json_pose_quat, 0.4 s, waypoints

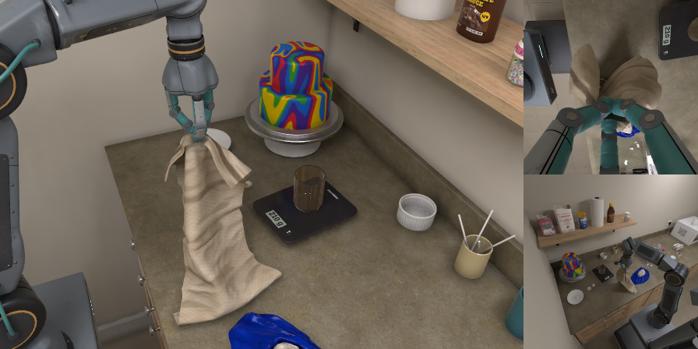R 446 127 346, 1 -4 -100, 85 -52 3, 0, tips 0 -4 148, 3 6 149, -11 4 147. Camera 253 -604 844, 32 71 -62, 92 -40 1
{"arm": {"position": [0.446, 0.127, 0.346], "rotation": [0.018, 0.872, 0.490, -0.003], "gripper": 0.000, "thumb": [0.000, -0.004, 0.148], "index": [0.003, 0.006, 0.149], "middle": [-0.011, 0.004, 0.147]}}

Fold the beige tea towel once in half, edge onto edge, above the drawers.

{"arm": {"position": [0.446, 0.191, 0.288], "rotation": [0.028, 0.860, 0.509, -0.015], "gripper": 0.040, "thumb": [0.000, 0.025, 0.128], "index": [-0.030, -0.017, 0.116], "middle": [0.021, -0.012, 0.120]}}
